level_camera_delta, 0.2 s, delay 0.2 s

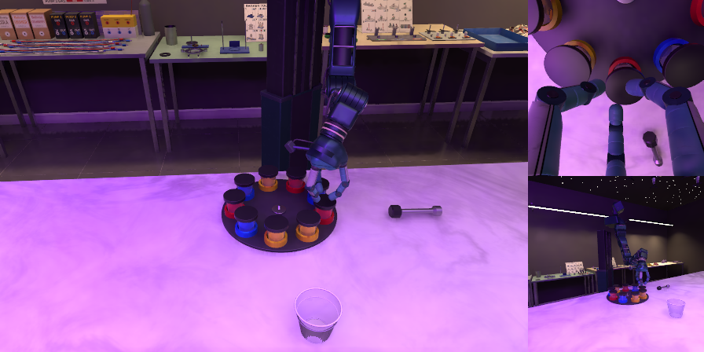R 151 572 810, -1 100 -1, 73 1 68, 29, tips 0 -23 152, 19 11 152, -20 11 152. Base. Camera 671, 0 54 84, 100 0 0

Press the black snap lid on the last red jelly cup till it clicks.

R510521512501499499501t500500500i500500500m499501500 B500500500
